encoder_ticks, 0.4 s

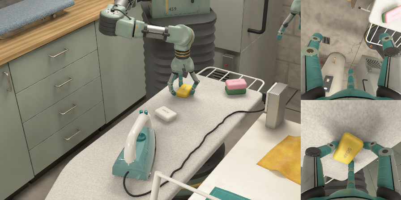R joints 89 25 -101 105 -123 95 -2, 466 -80 899, 0 0 -100, -59 -81 0, 67, tips 0 -43 147, 35 21 147, -34 21 147. L joints 112 49 -97 78 -123 128 -106, 542 364 1123, 0 0 -100, 0 -100 0, 142, tips 0 82 147, 71 -41 147, -71 -41 147. Torso joints 378. Camera 1985 -434 1799, -85 12 -52, 17 99 -4
3061,2332,900,3238,652,3129,2023,67,0,-43,147,35,21,147,-34,21,147,3323,2600,942,2933,645,3501,844,142,0,82,147,71,-41,147,-71,-41,147,378

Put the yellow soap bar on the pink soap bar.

3075,2327,909,3238,663,3142,2028,48,0,-32,145,27,15,145,-25,14,144,3323,2600,942,2933,645,3501,844,142,0,82,147,71,-41,147,-71,-41,147,378
